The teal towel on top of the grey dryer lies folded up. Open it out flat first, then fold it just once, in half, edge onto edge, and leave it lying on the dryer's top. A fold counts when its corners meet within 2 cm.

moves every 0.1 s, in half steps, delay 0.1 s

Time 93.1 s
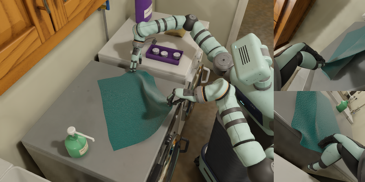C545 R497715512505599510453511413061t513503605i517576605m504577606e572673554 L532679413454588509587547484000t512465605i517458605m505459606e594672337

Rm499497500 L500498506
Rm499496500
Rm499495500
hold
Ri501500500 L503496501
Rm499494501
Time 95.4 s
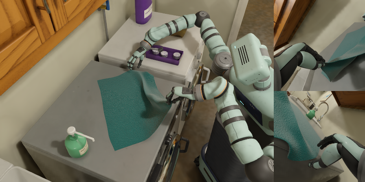C545 R494714509469590470435457437052t513507605i518572605m504572605e589672561 L531679414454588509587547484000t512465605i517458605m505459606e593672338

R497518484
R496508480500500500500
R494500479i500499500m500499500
R497492484
R503486495t500506500i500496500m500498500e492510500
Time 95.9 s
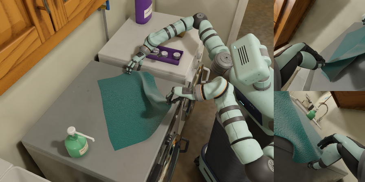C545 R492718505468589468436455438054t513506605i518572605m504573605e586675561 L531679414454588508587547484000t512465605i517458605m505459606e593672338

R507484502t500502500i500497500m500497500e499510503
R508484504t500503500i500495500m500495500
R507486502t500504500i500495500m500495500
R504484499i500495500m500495500
R503484497i500495500m500495500
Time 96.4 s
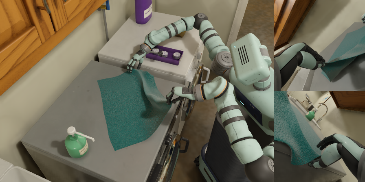C545 R492715505468589469436455438044t513510605i518566605m504567605e588676561 L531679414454588508587547484000t512465605i517458605m505459606e593672338

R504484499t500504500i500495500m500495500
R506490498t500504500i500495500m500495500
Rt500505500i500495500m500495500
R504498501t500505500i500495500m500495500
R507498502t500505500i500496500m500495500
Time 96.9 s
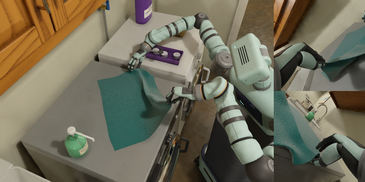C545 R493713505468589468436455438031t513516605i518559606m504560605e588675561 L531679414454588508587547484000t512465605i517458605m505459606e593672338

R507498502t500506500i500495500m500495500
R507498502t500506500i500496500m500495500
R507500502t500506500i500495500m500495500
R505500503t500506500i500496500m500495500
R505498503t500506500i500495500m500495500
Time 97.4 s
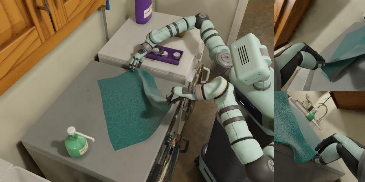C545 R494714506468589468436455438016t513524605i518552606m504553605e589676562 L531679414454588508587547484000t512465605i517458605m505459606e593672338

R507498502t500506500i500495500m500495500
R507498502t500506500i500494500m500494500e499512503
R507498502t500506500i500493500m500494500
Rt500506499i500493499m500494499
Rt500507499i500493498m500494499
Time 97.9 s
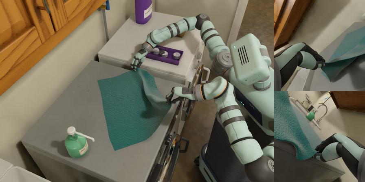C545 R495715507468589468436455438001t513532605i518545606m504545606e591678563 L531679414454588508587547484000t512465605i517458605m505459606e593672338

Rt500507499i500493498m500494499
Rt500503499
R506486500499500503500t500510497i499494498m500496498 L505498494
R509472501499502503500t501519493i497488495m500493496 L507498487
R513464500499504503500t502526490i497485493m501492495 L510496484
R512462498497504503500 L510496484
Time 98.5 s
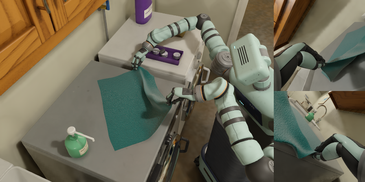C545 R496712507467589468436454438000t513531606i518542606m503542606e592677563 L531680413454588508587547484000t512465605i517458605m505459606e594672337

R511462501e507502502 L508496485
R511462501499502503500e507502502 L508496485
R513464500497504503500 L508496485
R513464500497504503500 L509496482
R508472500
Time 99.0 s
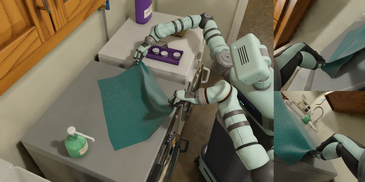C545 R498703507464587467435451442000t513533605i518542605m505542606e596677563 L533679409454588509587547484000t512465605i517458605m505459606e597673333

hold
L502498499
hold
hold
hold
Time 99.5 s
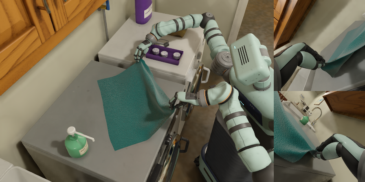C545 R499700507463587467435450442000t513533605i518542605m505542606e597676563 L533679408454588509587547484000t512465605i517458605m505459606e597673332

hold
hold
hold
hold
hold
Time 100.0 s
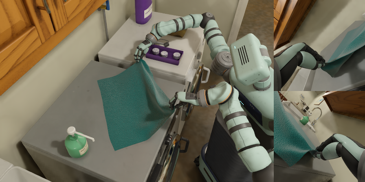C545 R499700507463587467435450442000t513533605i518542605m505542606e597676563 L534679408454588509587547484000t512465605i517458605m505459606e597673332

hold
hold
hold
hold
hold
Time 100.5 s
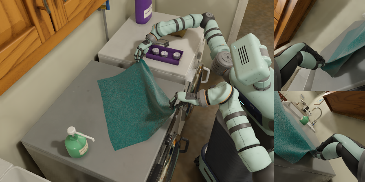C545 R499700507463587467435450442000t513533605i518542605m505542606e597676563 L534679408454588509587547484000t512465605i517458605m505459606e597673332

hold
hold
hold
hold
R509500501502498499500 L521518502498504494500
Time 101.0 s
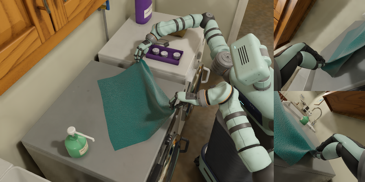C545 R499700507463587467435450442000t513533605i518542605m505542606e597676563 L534679408454588509587547484000t512465605i517458605m505459606e597673332

R513506502 L537540505496510487500
R513510500501496497500 L539548505497510482500
R510512499503496497500 L537548503496510480500
R505516496505496496500 L533548505495510483500
R501518496505494494500 L529548506495510485500
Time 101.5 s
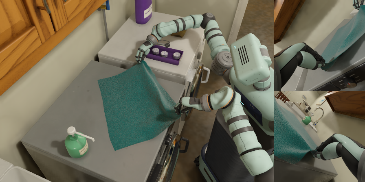C545 R501703508465588468436452440000t513533605i518542605m505542606e598677564 L542690409466594509590535476000t511465605i517458605m505458606e599675330

R496520495503494495500 L526548504496510487500
R493522492503494497500 L526548502496510487500
R493520492505494496500 L521546500496508489500
R495520491505496496500 L516542499497506490500
R493516492503496497500 L514536498498502492500
